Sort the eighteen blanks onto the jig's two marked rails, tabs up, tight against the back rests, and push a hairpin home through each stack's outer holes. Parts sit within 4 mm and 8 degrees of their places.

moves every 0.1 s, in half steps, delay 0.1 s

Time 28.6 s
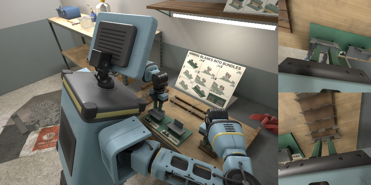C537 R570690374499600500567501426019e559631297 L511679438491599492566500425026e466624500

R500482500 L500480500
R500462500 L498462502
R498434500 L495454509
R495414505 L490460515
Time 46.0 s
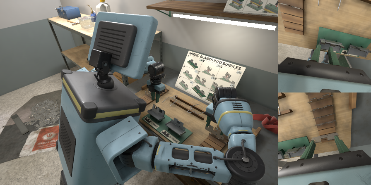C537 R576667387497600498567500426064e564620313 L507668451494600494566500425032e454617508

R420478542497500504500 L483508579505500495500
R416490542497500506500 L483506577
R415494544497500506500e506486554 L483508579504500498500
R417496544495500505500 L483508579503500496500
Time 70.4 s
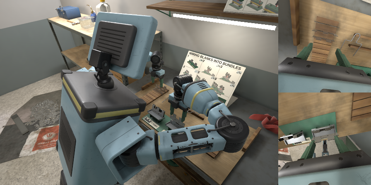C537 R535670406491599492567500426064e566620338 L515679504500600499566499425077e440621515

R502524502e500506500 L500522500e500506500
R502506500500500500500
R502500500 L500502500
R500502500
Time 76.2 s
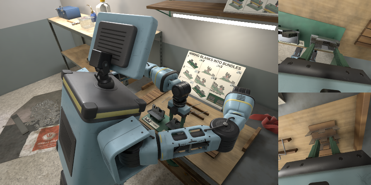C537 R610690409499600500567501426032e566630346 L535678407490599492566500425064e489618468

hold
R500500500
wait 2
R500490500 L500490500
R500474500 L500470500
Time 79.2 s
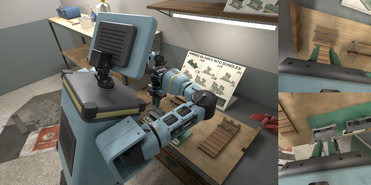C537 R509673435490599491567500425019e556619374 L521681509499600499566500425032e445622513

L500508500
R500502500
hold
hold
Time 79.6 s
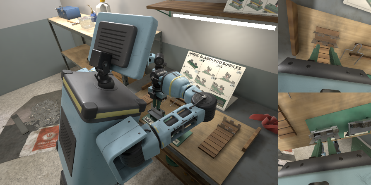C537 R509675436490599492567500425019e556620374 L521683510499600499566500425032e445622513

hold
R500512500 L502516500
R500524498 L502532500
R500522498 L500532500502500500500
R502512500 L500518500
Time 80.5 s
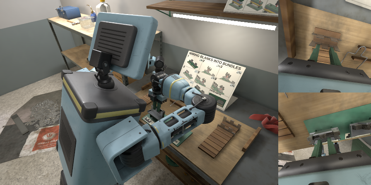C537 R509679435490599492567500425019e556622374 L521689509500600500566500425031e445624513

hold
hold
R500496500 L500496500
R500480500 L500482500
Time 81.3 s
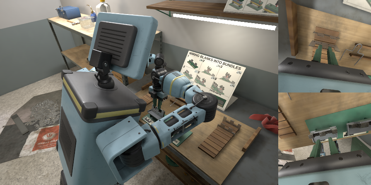C537 R513671435490599492567501426026e558618370 L521680508500600500566500425019e445620513

R598494480502498498500 L492442447496500502500
R604504477502500496500 L488458433497500504500
R606506477503502496500e519498443 L485472425497500504500
R604506477 L486482419497500504500
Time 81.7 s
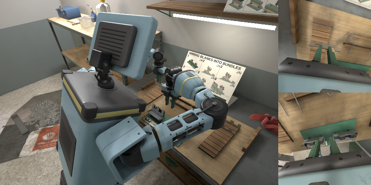C537 R534669430492600494567500426032e562618358 L519669496498600498566500425019e445614513

R606506479503500496500 L486486417
R606508479 L486490417497500504500
R604506477502500496500 L486488419
R604506477503500496500 L486488417497500504500
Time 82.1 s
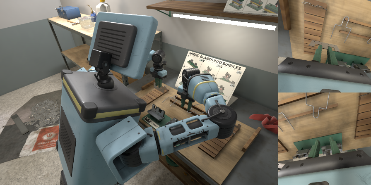C537 R557670426494600496567501426032e565619350 L516666479495600497566500425019e448613511

R604506477 L484490417497500504500e524488485
R604504479503500496500 L484490417495500505500e526486483
R604504479 L486488419e528484481
R604506477503500496500 L486488419496500502500
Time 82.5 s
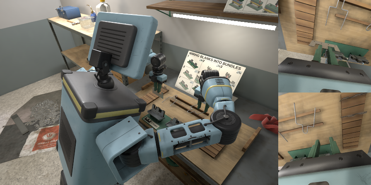C537 R580672421497600498567501426032e565620347 L512663461493600494566501425019e454610507

R604506477 L484488417497500504500
R604504477502500496500 L486490417
R600508480 L487496421
R592524481 L490520435498500500500
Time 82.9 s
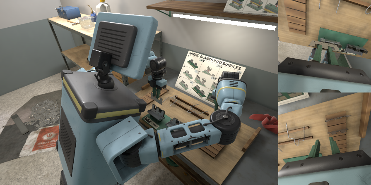C537 R602673416498600499567501426032e565621351 L509661444491599493566501425019e461608501

R575540485 L496546452
R545550493 L501556476
R520548500 L502550496e508518497
R502532502 L502532502e500510502
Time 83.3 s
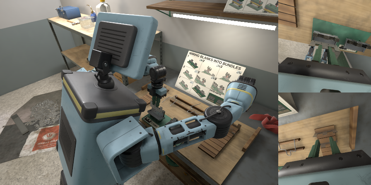C537 R616681414498600499567501426032e563626358 L509670435490599492566501425019e466612499

R500514500 L500514502
R500506500 L500504500
hold
hold
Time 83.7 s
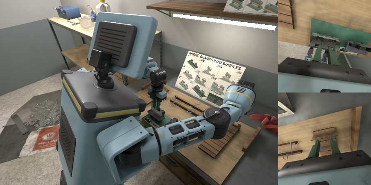C537 R616684414499600499567500426032e563627358 L509673435491599492566500425019e466613499

hold
R498516500502500500500 L500514502
R498530500 L500524502
R500530500 L500522500
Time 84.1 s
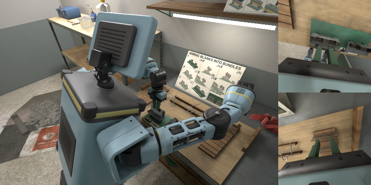C537 R615688414499600500567501426032e563628357 L509676436490599492566500425019e466615499

R500518502 L500512500
hold
R500502500
R502500500500500500468 L500500500500500500515
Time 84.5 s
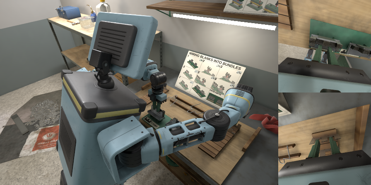C537 R615690414499600500567501426032e563630358 L509678436491599492566500425019e466616499

L500500500500500500507
hold
hold
R498498500 L500496500
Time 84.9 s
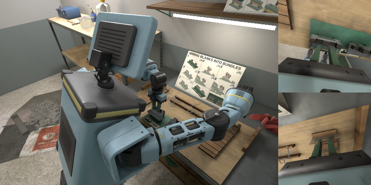C537 R616690414499600500567501426019e563630358 L509678436490599492566500425026e466616499

R498482500 L500480500
R498462500 L502462502
R488436501 L504452516
R472420503 L506454534
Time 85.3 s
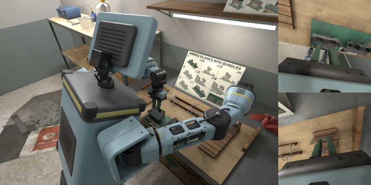C537 R615683414499600500567501426019e563626357 L509671437491599492566500425026e465612500

R447422510 L510472553502500498500
R423440515498500502500 L514492567502500498540
R408464519497500504500 L517504573502500498540e470500522
R400480520e503482473 L517506573504500498540
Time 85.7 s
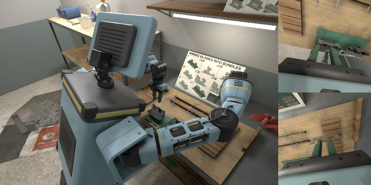C537 R600670417499600499567500426019e565620349 L512668450492599493566500425049e459611504

R396488521498500504500e502486480 L517506571504500498528
R395490519497500504500 L517506571504500498500
R394492521497500506500 L515506571504500498500
R394490523497500506500 L517506573503500496500
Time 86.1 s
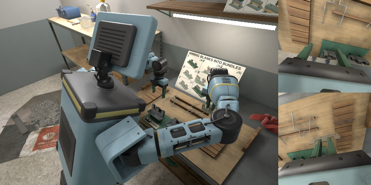C537 R578667421496600497567500426019e565617346 L516669465494600495566501425077e453612508

R396490521497500504500 L517506573
R394492521497500504500 L515506571502500498500
R394490521 L515504571503500496500
R396490521497500504500 L517504573
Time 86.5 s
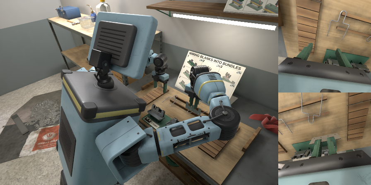C537 R555665425494600495567500426019e564616351 L519670480496600497566500425077e449614510

R396490521497500504500 L517504573504500498500
R396492521497500504500e487486542 L517506571504500498500
R396490521 L517506571503500496500
R396490521498500504500 L517504571
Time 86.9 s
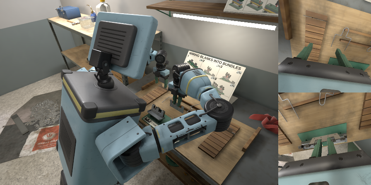C537 R533663429492599493567500426019e562614359 L523671496498600498566500425077e448616511

R394490521498500504500 L517504571502500498500e500502500
R400496520 L514510569e508500497
R418522520 L513522561
R440546517 L512534553
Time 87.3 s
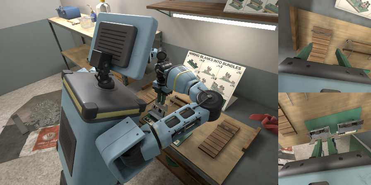C537 R512663433491599492567500425019e557613371 L526673510499600499566500425077e449617511

R469560512 L508550531
R495550507 L504548514
R502532502 L500532502
R502514500 L500514500
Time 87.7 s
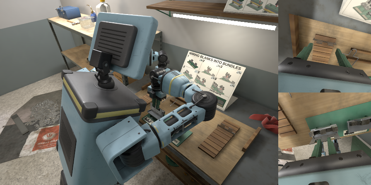C537 R508674435490599492567501425019e556619374 L527683515499600499566500425077e451622511

hold
L500502500
hold
hold
R500500500
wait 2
R500512500500500498500 L500516498
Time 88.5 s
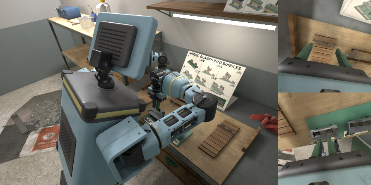C537 R508674435490599492567501425019e556620374 L527683514499600499566500425077e451622511

R500524500502500498500 L500532498
R500522500 L500532500
R502512502 L502516502
L500508500
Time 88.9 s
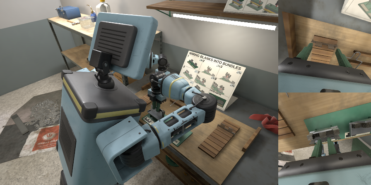C537 R508678435491599493567501426019e556621374 L527688514499600499566500425077e451625510

hold
hold
R500500500500500500514 L500498500500500500460
R500500500500500500507 L500498500500500500460
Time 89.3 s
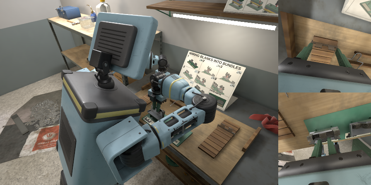C537 R509678435491599493567501425019e556622374 L527689514499600499566500425074e451625511

L500500500500500500460
L500500500500500500490
R500498500 L500498500500500500490
R500482500 L500482500500500500490
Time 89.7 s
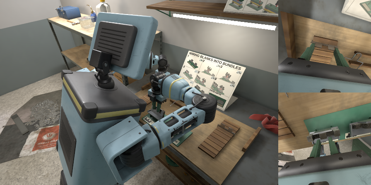C537 R509678435491599493567501425026e556622374 L527689514499600499566500425064e451625511

R502462498e500472496 L502462496e498476498
R521450491 L502436486e498462498
R546452482500500498540 L503420471
R568474476500500498540 L504426445
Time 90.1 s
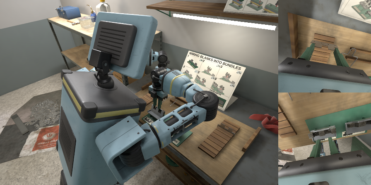C537 R513669433492599493567500425033e557616370 L527677511499600499566500425064e451619510

R580492474502500498540 L507440423
R585506472502500498530 L507464407498500502500
R587506471502500498500 L506480399497500504500e524482483
R587504471502500498500 L506488397497500504500
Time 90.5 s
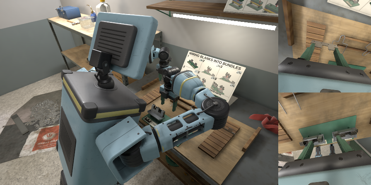C537 R531669428493600494567501426077e562617358 L528668493498600499566500425064e454614508

R585504472503500496500 L506490395497500504500
R585506472 L506490395496500502500
R585506472502500498500 L506490395496500502500e539492471
R585506472502500498500e507500457 L507490394497500504500e542486465
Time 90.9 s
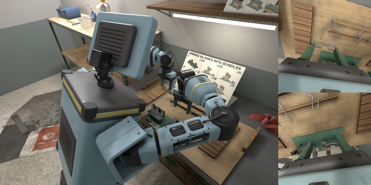C537 R549670422494600496567501426077e565619347 L529666470496600497566500425064e461612503

R585506472502500496500e505498459 L507490394497500504500e546488460
R585504472502500496500 L506490395496500502500e542492461
R585506472502500498500 L506492395496500502500e543494457
R585504472504500498500 L506490397496500502500e543492453
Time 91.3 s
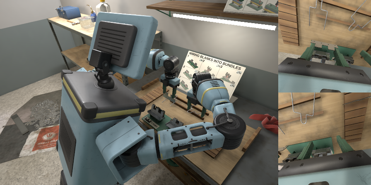C537 R568671416496600497567501426077e566619340 L531664448493600495566500425064e471610494

R585506472503500496500 L507490394497500504500e546492444
R585506472 L507488394
R585506472502500498500 L506490395496500502500
R583504472502500498500 L506490397
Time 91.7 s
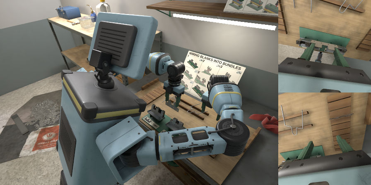C537 R586673410498600499567501426077e567620335 L532662425491599493566501425064e480609481

R583508472 L506496399
R576522475 L508520416500500500500e531504440
R564538478 L509548439e525520455
R541548487 L508558469e515528476
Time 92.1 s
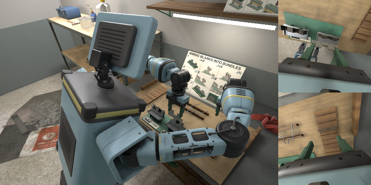C537 R602677404498600500567501426077e567623336 L534666407490599492566501425064e487610468

R516548496 L505552493
R502530502 L502532502
R500516500 L500516502
hold
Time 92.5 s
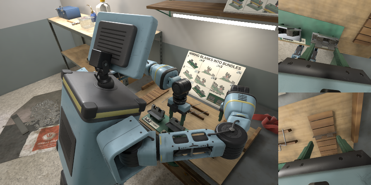C537 R604684404499600500567501426077e567626337 L534673406490599492566500425064e488614467

hold
hold
R500518500 L500512500
R500532498 L500524500
R500532498 L500524500
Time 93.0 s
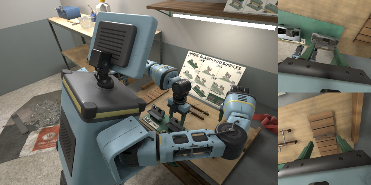C537 R604687404499600500567501426077e567627337 L534675406490599492566501425064e489616467

R500518500 L500512500
L498504500
hold
R500500500 L500500500
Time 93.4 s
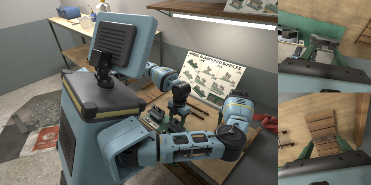C537 R604690403499600500567501426077e567629337 L534678406490599492566500425064e489617468

R500500500500500498460 L500500500500500500514
R500500500500500500460 L500500500500500500507
R500500500500500500460
R500500500500500500490
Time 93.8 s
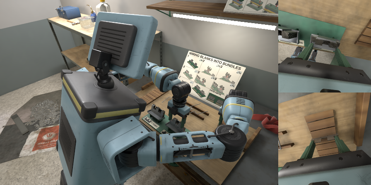C537 R604690403499600500567501426064e567629337 L534678406490599492566500425071e489617468

R500498500500500500490 L500498500
R500482500500500500490 L500482500
R498462500 L500462504
R488436499 L503450526502500496500
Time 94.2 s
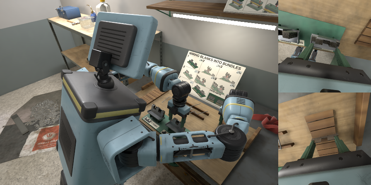C537 R604688403499600500567500426064e567627336 L535675406490599492566501425071e488615468

R474420501 L508450553501500492467e476466539
R450422502498500502500 L511472579499500490500
R428438503497500504500 L513498593499498490500
R414460502497500504500 L514512599501498490500
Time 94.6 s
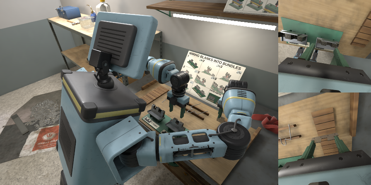C537 R597672403499600499567500426064e567620332 L536667419496600492566496425050e482611479

R406474503497500506500e498480480 L514510601501500490500
R402482502495500507500 L514510599501500490500
R400484502495500507500 L514510599501500488500
R400488502497500506500 L514510599501500488500e458506549
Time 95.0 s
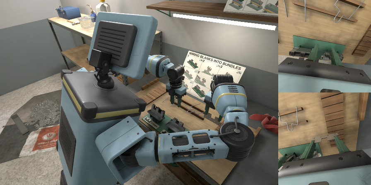C537 R577667404496600496567500426064e566617330 L539670440504600492566491425038e474614491

R400488502497500504500 L514508601501498490500e457506545
R402486502495500505500 L514508599501498490500e462508539
R400486504495500507500 L514510599501500488500e462512537
R400486504 L514510599501500488500e466516532
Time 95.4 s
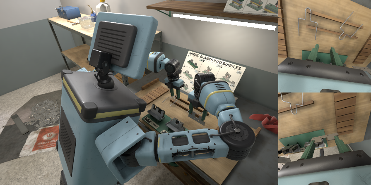C537 R556664404493600493567500426064e566615331 L542672461512599492565486426038e465616500

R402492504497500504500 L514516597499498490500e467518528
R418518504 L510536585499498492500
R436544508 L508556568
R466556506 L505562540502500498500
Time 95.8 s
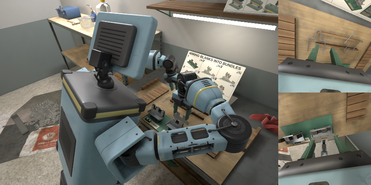C537 R537665405491599491567500426064e566616337 L545677480519598491565481426038e460621505

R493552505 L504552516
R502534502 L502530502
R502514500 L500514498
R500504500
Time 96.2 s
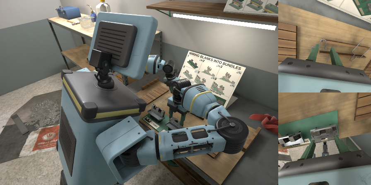C537 R534674405490599491567500426064e566620338 L546687484519598492565481426038e460625505

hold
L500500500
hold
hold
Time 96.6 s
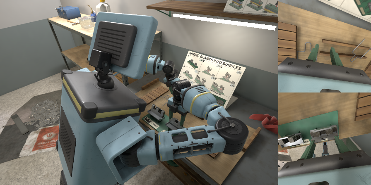C537 R534674405490599491567500426064e566620338 L545687484520598492565481426038e460626505

hold
L489500505503498506500
L475500513503498512500
L470500516504496516500
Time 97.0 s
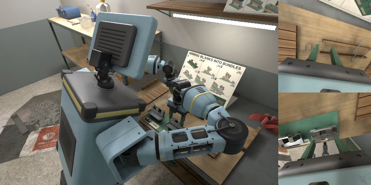C537 R534674405490599491567500426064e566620338 L544687485517598493566484426038e460625505

L468502516506496515500e500484500
L467502514506496515500
L467504514506496515500
L468512516504496514500
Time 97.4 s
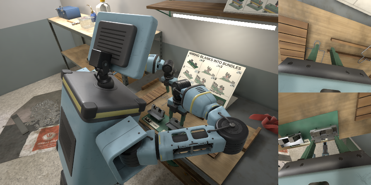C537 R534674405490599491567500426064e566620338 L537687488506600497569494428038e459623505

L472516515503498510500
L481516510501498506500
L493510505
hold
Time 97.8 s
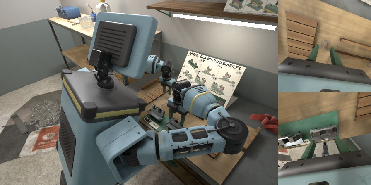C537 R534674405490599491567500426064e566620338 L532690491500600499571499429038e458624506

hold
hold
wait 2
L497506494502508500500
L495512491502514500500
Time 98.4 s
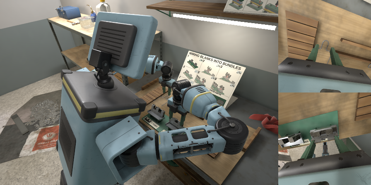C537 R534674405490599491567500426064e566620338 L532690491500600499570500429038e458624506

L497522492
R500502500 L500528498500504500500
R500512500 L500528500
R500524500 L500522500
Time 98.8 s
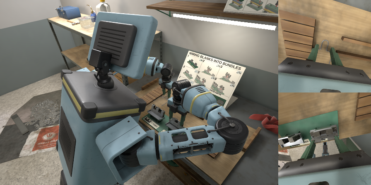C537 R534675405490599491567500426064e566620338 L531695489500600500566500424038e458627506

R500522500 L500516500
R500512500 L500510500
R500504500
hold
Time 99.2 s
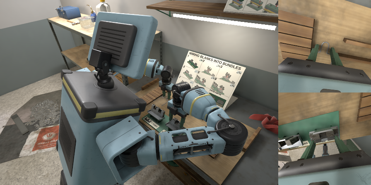C537 R534678405490599491567500426064e567622338 L531698489500600500566500424038e458628506

R500500500502500500514 L500500500500500500462
R500500500502500500507
R500500500500500500500
hold
